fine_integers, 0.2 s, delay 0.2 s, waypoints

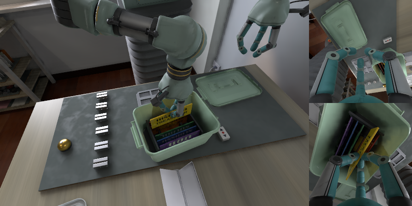R 576 -75 150, 2 -12 -99, -99 -12 -1, 3, tips 0 -11 146, 8 4 144, -7 4 145. L 495 223 261, 0 0 -100, 99 12 0, 23, tips 0 20 146, 17 -10 146, -17 -10 146. Base. Camera 863 -173 554, -64 10 -76, 24 97 -7
57647,-7453,14991,22987,-20309,1450,304,0,-1130,14586,804,435,14433,-677,446,14468,49507,22255,26055,20860,23465,35,2345,0,1964,14642,1730,-953,14625,-1717,-984,14642,0,0,0

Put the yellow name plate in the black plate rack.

57622,-7503,15246,22767,-19864,1941,0,0,-186,14141,660,-15,14289,-576,-147,14319,49515,22259,26052,20863,23469,47,2344,0,1954,14558,1716,-956,14629,-1721,-999,14638,52,52,10
